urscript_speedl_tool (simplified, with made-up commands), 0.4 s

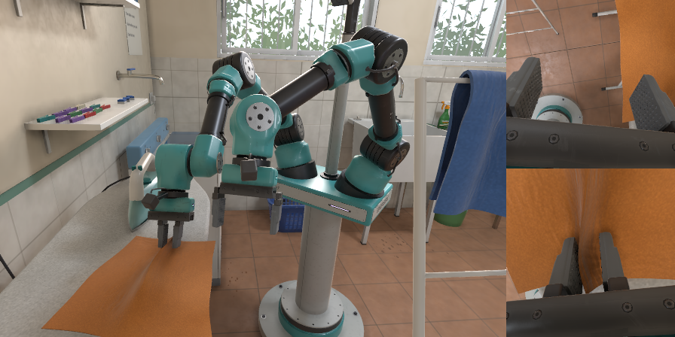R -181 407 591, -2 90 -44, -100 0 3, 21. L -4 282 475, -6 93 -38, -98 3 22, 94. Camera 1308, 1 35 94, 100 -3 0

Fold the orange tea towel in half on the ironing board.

right: speedl(in_tool([0.000, 0.000, 0.000, 0.00, 0.01, 0.01]), a=5)
right: rq_move(239)
left: speedl(in_tool([0.000, 0.000, 0.000, 0.00, 0.00, 0.00]), a=5)
left: rq_move(0)
